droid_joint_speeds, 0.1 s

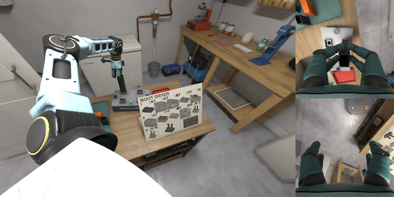R joints -11 131 25 120 -49 79 129, 382 -260 414, 0 0 -100, 0 100 0, 112, tips 19 -66 131, 19 66 131, -19 66 131, -19 -66 131. L joints -54 111 29 61 -72 78 28, 427 624 245, -10 9 -99, 71 70 -1, 3, tips 19 12 128, 19 -6 127, -19 -20 131, -19 19 130. Torso joints 804. Base. Head 42 48. Camera 112 54 702, 49 45 -75, 67 -74 0

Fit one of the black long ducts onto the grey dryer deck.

[0.00, 0.00, 0.00, 0.01, 0.00, 0.00, 0.00, 0.00, 0.000, 0.000, 0.000, 0.000, 0.000, 0.000, 0.000, 0.000, 0.000, 0.000, 0.000, 0.000, 0.05, 0.02, -0.11, 0.01, 0.06, -0.04, -0.02, 0.98, 0.000, 0.000, 0.000, 0.000, 0.000, 0.000, 0.000, 0.000, 0.000, 0.000, 0.000, 0.000, 0.001, 0.000, 0.000, 0.00, 0.00, 0.00]
